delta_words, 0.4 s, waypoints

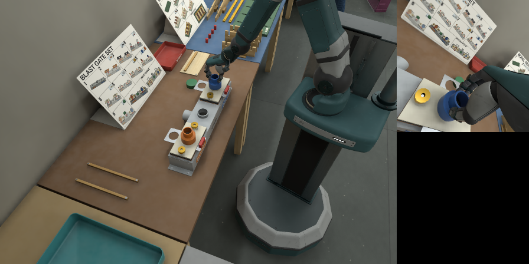R 36 837 989, 2 100 1, -79 1 62, 31, tips 16 23 124, 24 68 126, 6 69 125. Base. Camera 1801, -3 78 63, 100 4 0

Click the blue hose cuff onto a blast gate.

R down 16 close 15t502519495i499489497m500491497 B500500500
